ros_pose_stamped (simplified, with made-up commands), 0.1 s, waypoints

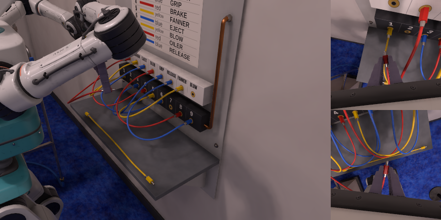R 358 -117 254, 9 -4 -99, -41 -91 0, 14. L 476 173 167, 35 8 -93, 34 -94 5, 14. Camera 7 -901 687, 52 67 -53, 80 -61 1
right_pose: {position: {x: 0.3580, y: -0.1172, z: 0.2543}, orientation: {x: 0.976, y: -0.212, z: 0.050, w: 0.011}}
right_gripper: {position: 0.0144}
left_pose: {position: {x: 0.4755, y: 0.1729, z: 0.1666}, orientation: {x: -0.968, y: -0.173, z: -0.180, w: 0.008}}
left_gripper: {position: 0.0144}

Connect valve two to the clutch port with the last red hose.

right_pose: {position: {x: 0.3690, y: -0.0943, z: 0.2580}, orientation: {x: 0.982, y: -0.183, z: 0.050, w: 0.007}}
right_gripper: {position: 0.0004}
left_pose: {position: {x: 0.5009, y: 0.1589, z: 0.1625}, orientation: {x: -0.977, y: -0.100, z: -0.185, w: -0.045}}
left_gripper: {position: 0.0004}
